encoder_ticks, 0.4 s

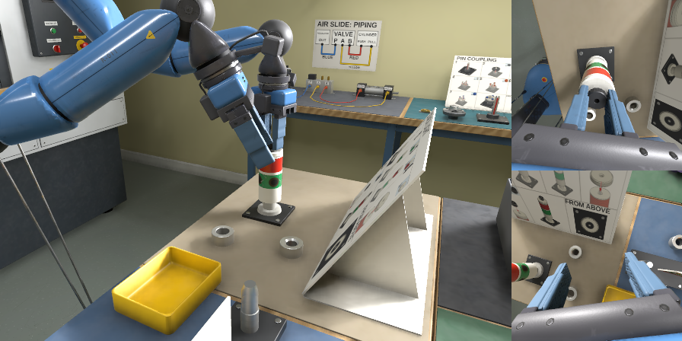R joints -12 12 110 -8 -94 -166, 579 -141 1105, 48 -4 -88, -7 -100 0, 80. L joints -11 34 68 0 -102 -124, 622 113 1033, 0 0 -100, 71 -70 0, 26. Torso joints 845. Base. Camera 527 -702 1296, 7 92 -38, 100 -7 1
1913,2185,3303,1960,975,155,80,1926,2434,2817,2048,893,641,26,845,0,0,2048

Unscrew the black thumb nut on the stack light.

1912,2185,3302,1960,975,155,80,1926,2435,2815,2048,894,1219,0,845,0,0,2048
